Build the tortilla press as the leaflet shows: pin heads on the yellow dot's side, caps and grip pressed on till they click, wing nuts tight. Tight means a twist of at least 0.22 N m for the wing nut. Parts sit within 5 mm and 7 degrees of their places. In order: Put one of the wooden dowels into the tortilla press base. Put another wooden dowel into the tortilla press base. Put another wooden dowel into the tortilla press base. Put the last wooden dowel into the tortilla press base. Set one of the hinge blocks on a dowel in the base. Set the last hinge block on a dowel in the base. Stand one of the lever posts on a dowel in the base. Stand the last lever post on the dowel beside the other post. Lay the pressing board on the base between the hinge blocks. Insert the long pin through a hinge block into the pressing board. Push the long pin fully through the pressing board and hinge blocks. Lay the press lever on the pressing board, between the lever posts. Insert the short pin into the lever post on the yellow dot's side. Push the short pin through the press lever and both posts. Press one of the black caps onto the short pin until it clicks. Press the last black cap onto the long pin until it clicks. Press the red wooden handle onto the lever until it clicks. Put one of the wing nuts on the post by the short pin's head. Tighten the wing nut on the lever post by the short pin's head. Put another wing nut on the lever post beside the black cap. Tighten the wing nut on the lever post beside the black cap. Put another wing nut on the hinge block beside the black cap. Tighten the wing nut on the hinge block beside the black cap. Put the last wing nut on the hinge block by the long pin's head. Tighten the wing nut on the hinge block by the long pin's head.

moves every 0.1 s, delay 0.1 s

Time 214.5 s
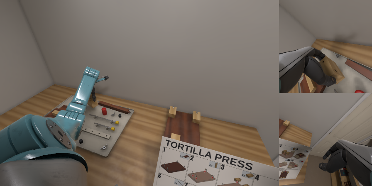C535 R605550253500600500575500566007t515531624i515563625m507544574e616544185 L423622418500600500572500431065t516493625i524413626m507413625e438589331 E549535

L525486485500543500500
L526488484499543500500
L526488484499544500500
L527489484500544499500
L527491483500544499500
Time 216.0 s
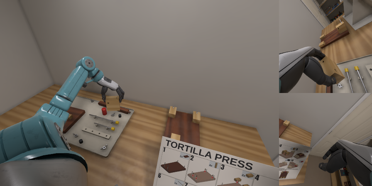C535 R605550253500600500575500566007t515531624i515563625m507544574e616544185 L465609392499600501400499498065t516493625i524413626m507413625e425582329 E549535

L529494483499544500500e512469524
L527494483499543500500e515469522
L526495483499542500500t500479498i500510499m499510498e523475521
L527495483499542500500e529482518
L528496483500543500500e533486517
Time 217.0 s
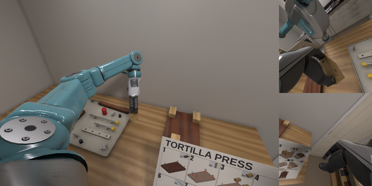C535 R605551253500600500575500566007t515531624i515563625m507544574e616544185 L493604375500600501493499600065t515493625i524413625m506413625e448559348 E549535

L529496482499529500500e528483505
L538496477500521501500e530492502
L548496470500512501500e532493500
L555495466500504500500e537488500
L558494464e539490497
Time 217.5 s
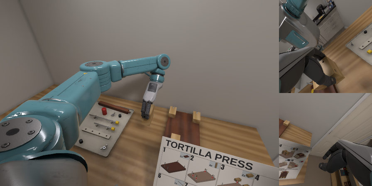C535 R605550253500600500575500566007t515531624i515563625m507544574e616544185 L513602363499600500532500595065t515493625i524413625m506413625e464551350 E549535

L558495463e544497494
L558497463e547501490
L559498464e550501485
L555500466e549501482
L548503470
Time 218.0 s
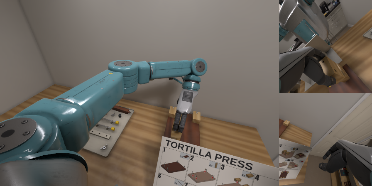C535 R605550253500600500575500566007t515531624i515563625m507544574e616544185 L543601345499600500532500595065t515493625i524413625m506413625e487549346 E549535

L534510479
L520517488
L508515495
hold
hold
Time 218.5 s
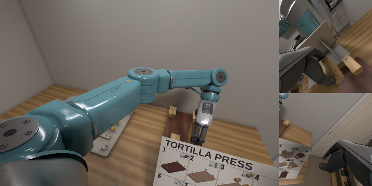C535 R605550253500600500575500566007t515531624i515563625m507544574e616544185 L556607337499600500531500595065t515493625i524413625m506413625e502552338 E549535

hold
L499499500
L497499499t502479498i500510500m499510499
L497501499
L499503500
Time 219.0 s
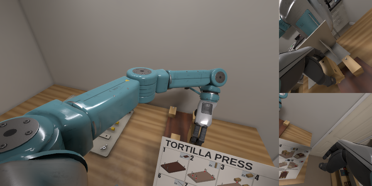C535 R605550253500600500575500566007t515531624i515563625m507544574e616544185 L556606336499600501531500595065t515493625i524413625m506413625e501552339 E549535

L500504500
L500505500
L500505500
L500504500
L500502500
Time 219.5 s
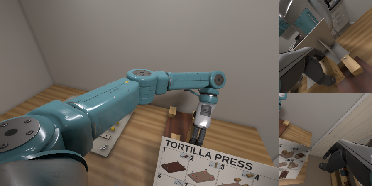C535 R605550253500600500575500566007t515531624i515563625m507544574e616544185 L556609336500600500531500595065t516493625i524413625m506413625e501554339 E549535

hold
hold
L500509500
L500519500
L500526500
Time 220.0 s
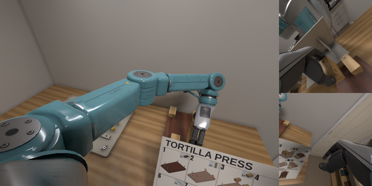C535 R605550253500600500575500566007t515531624i515563625m507544574e616544185 L555612337499600500531500595065t516493625i524413625m506413625e501555338 E549535

L500527500
L500524500
L500519500
L500514500
L500510500
